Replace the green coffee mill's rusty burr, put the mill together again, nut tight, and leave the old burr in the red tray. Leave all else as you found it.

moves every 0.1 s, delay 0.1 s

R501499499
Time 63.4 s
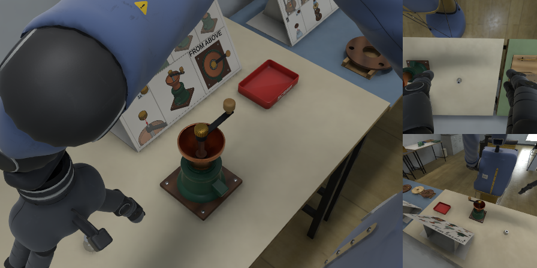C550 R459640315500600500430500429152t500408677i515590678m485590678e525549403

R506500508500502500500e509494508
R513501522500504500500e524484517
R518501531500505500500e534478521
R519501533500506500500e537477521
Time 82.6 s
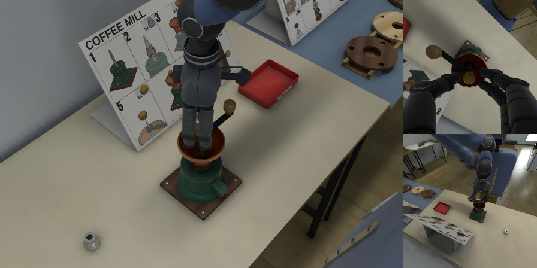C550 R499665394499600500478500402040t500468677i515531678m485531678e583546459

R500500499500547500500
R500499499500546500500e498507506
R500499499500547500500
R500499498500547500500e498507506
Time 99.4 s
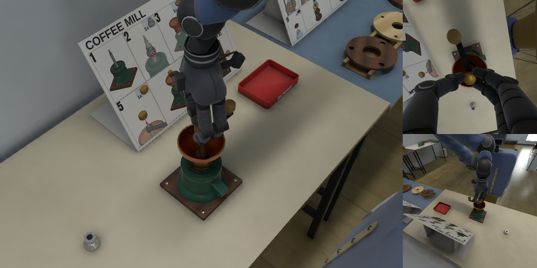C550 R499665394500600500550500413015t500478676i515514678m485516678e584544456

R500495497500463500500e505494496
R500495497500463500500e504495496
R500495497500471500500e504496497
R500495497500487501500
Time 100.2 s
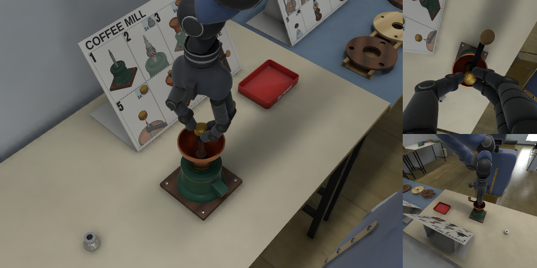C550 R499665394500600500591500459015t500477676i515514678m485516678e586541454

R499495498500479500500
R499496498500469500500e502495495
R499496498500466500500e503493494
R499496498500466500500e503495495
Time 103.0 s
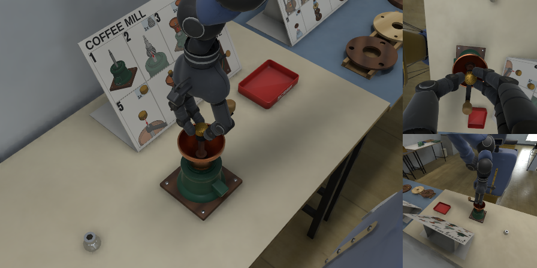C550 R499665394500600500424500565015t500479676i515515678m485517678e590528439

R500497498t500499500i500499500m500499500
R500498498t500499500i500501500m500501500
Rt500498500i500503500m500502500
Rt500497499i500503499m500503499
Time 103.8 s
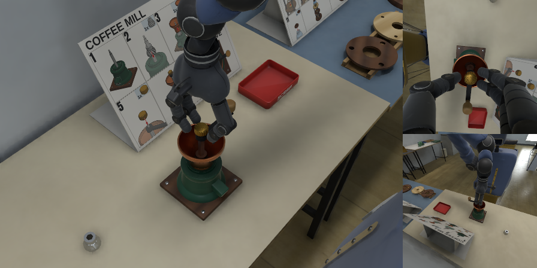C550 R499664393500600500424500565038t500468676i515528678m485529678e590528439

Ri500501500
Rm500499500
R500499498500511500500
R499499498500530500500
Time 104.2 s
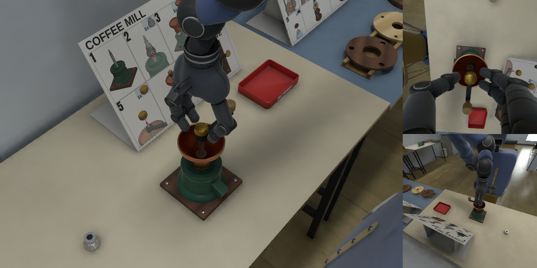C550 R499664393500600500425500567040t500468677i515531678m485531678e590528439

R499500499500543500500e497508509
R500500500500547500500
R500499499500547500500e498507510
R499498499500548500500
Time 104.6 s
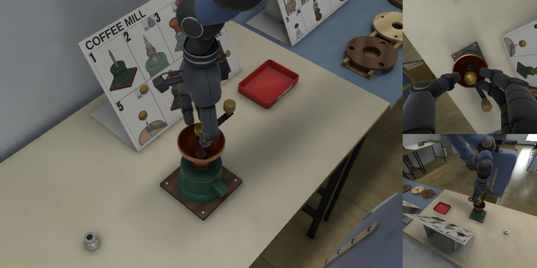C550 R499665394500600500480500598040t500468677i515531678m485531678e589531443

R499499499500548500500e496508509
R500500499500547500500
R500499498500547500500e498508509
R500499499500547500500
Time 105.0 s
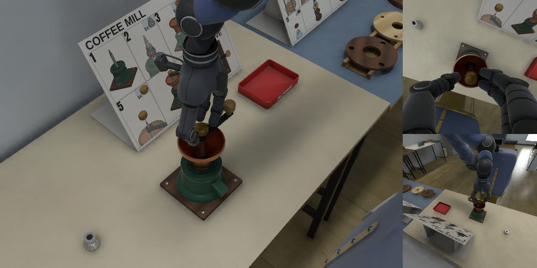C550 R499665394500600500551500586040t500468677i515531678m485531678e588534447

R500499499500547500500e497508509
R500499499500547500500
R501499499500548500500e497508507
R501499499500547500500
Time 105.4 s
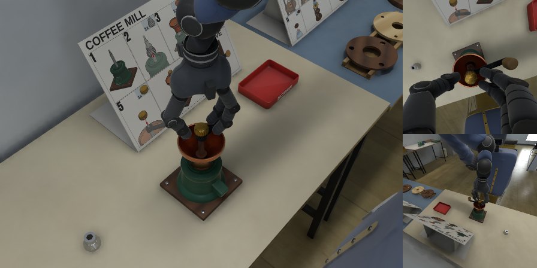C550 R499665394500600500595501532040t500468677i515531678m485531678e587538451

R500499499500548500500e497507507
R500499499500547499500
R501499498500548499500
R501499499500547500500e498508507
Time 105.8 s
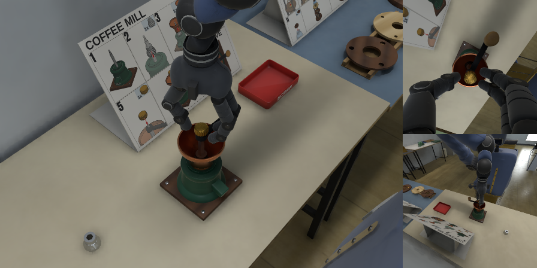C550 R499665394500600500592500460040t500468677i515531678m485531678e586540454

R500499499500547500500
R501499498500547500500e498507506
R501500498501547500500
R500499498500548500500e497508506
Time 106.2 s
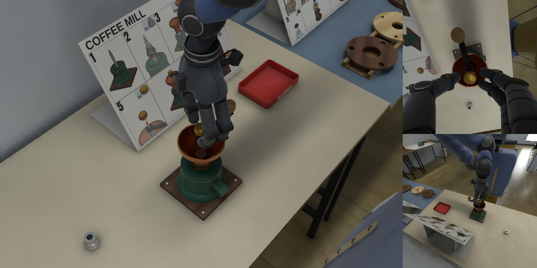C550 R499665394499600500542500409040t500468677i515531678m485531678e585543457

R500499498500547500500
R501499498500547500500e498507507
R501499498500547500500
R500499498500547500500e498508507
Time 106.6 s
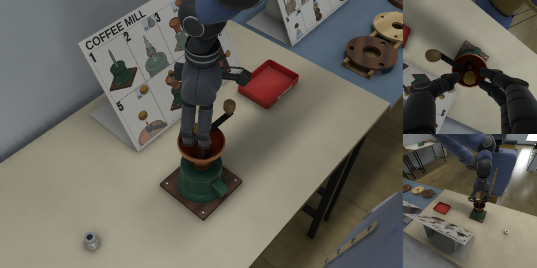C550 R500665394499600500471500404040t500468677i515531678m485531678e584546459

R500499498500548500500
R500499498500547500500e498507506
R500499498500547500500
R500499498500548500500e497507506
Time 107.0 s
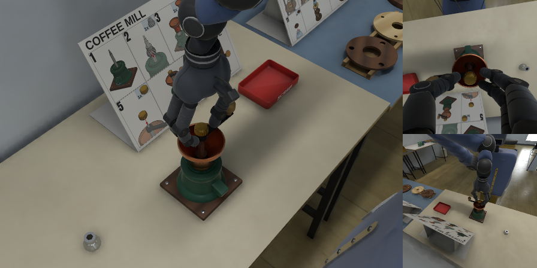C550 R500665394500600500420500440040t500468677i515531678m485531678e582549461

R499499498499548500500
R499499497500543500500e498506505
R500499498500527500500
R500499498500509500500
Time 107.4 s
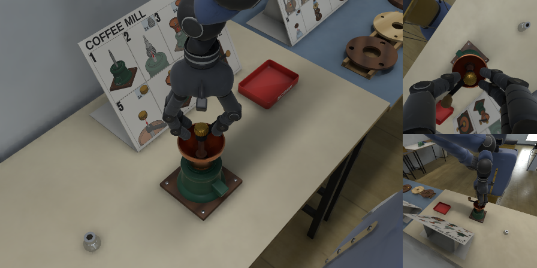C550 R499665393500600500401500511040t500468677i515531678m485531678e581552463

hold
hold
Rt500505500i500496500m500496500
Rt500506500i500495500m500495500
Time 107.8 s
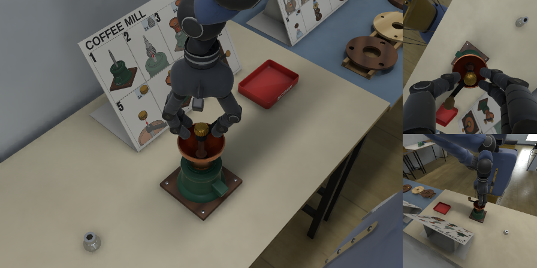C550 R499665393500600500401500515040t500468677i515531678m485531678e581552463

Rt500506500i500495500m500495500
Rt500506500i500495500m500495500
Rt500506500i500495500m500495500
Rt500506500i500495500m500495500
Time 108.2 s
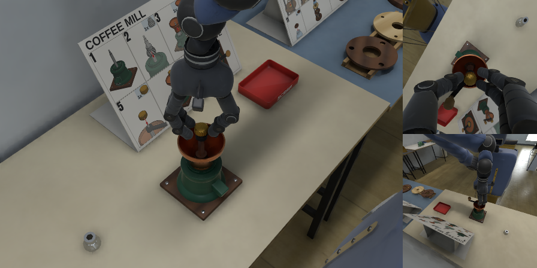C550 R499665393500600500401500514026t500476677i515524678m485524678e581552463

Rt500500499i500495500m500495500
Ri500495500m500495500
Ri500495500m500500499
Ri500495500m500501500
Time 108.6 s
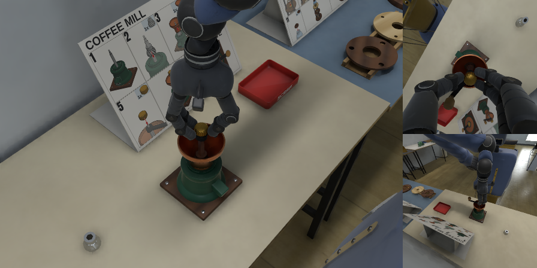C550 R499665393500600500401500514021t500476677i515518678m485520679e581552463

Ri500495500
Ri500495500
Rt500504499i500497499m500497499
Rt500510497i500493497m500492497
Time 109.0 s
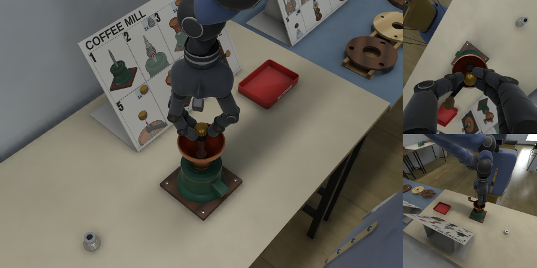C550 R499665393500600500401500514020t500476676i515515679m485522678e581552463

Rt500511496i500493496m500491497
Rt500511496i500492496
Rt500513495i500490496m500490497
Rt500515494i500489495m500489496
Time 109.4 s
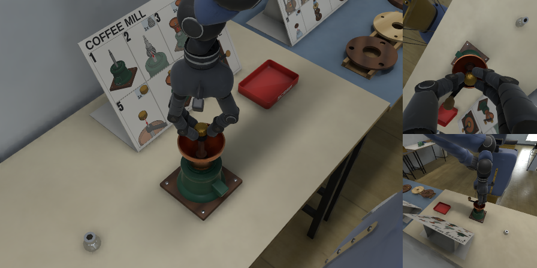C550 R499665393500600500401500514016t500478676i515514678m485520678e581552463

hold
R500498499500498500500t500515494i500488495m500488496
R500498499500484500500
R500498499500470500500e503496498
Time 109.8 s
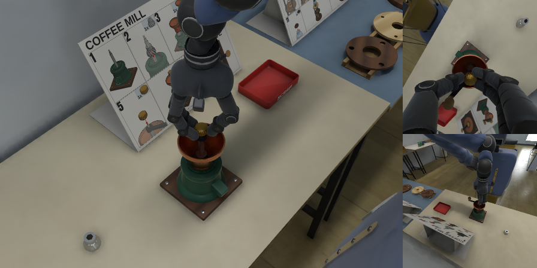C550 R499665393500600500400500510015t500478676i515513677m485519677e581552463

R500498499501464500500t500518493i500487495m500487495
R500498499501463500500t500520492i500485494m500485495
R500497500500463500500t500522490i500484493m500483494e505496498
R500497500500463500500
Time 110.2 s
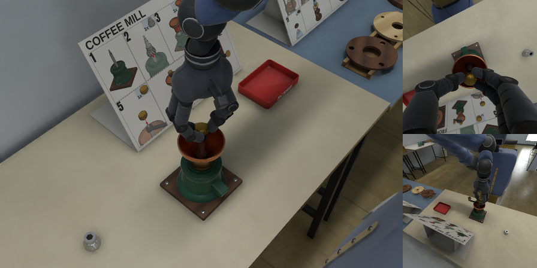C550 R500665393500600500410500457015t500478676i515513677m485518677e581550462

R499497500500462500500
R499497500500462500500e504495496
R499497499500463500500
R499497499501463500500
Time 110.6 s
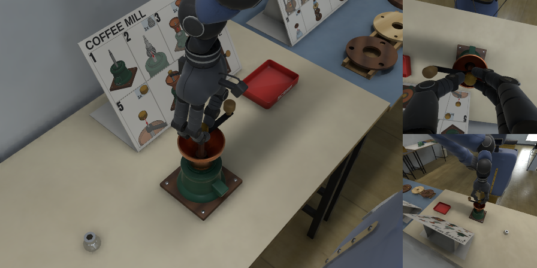C550 R500665394500600500448500415014t500479676i515513677m485518678e583548460

R498497499501463500500e503494495
R498496499500462500500
R498496498500462500500e504494496
R498496498500462500500e504493495
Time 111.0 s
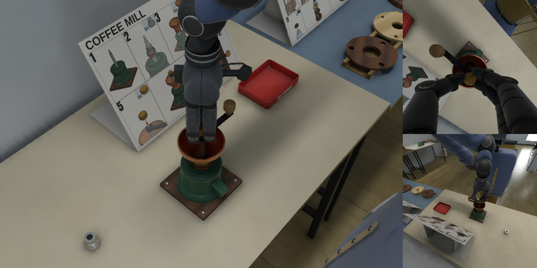C550 R500665394500600500502500400014t500479676i515513677m485518678e584546459

R498496498500463501500e504494495
R498496498501463501500e503495496
R498496497501462500500e502495495
R498496497500462500500e503494495
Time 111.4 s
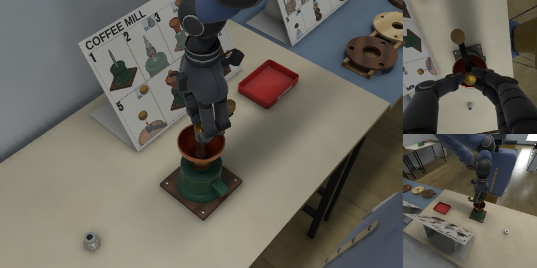C550 R500665395500600500556500417014t500479676i515513677m485518678e585543456

R498495497500463500500e504494495
R498495497500466501500e504495496
R498495497500478501500
hold
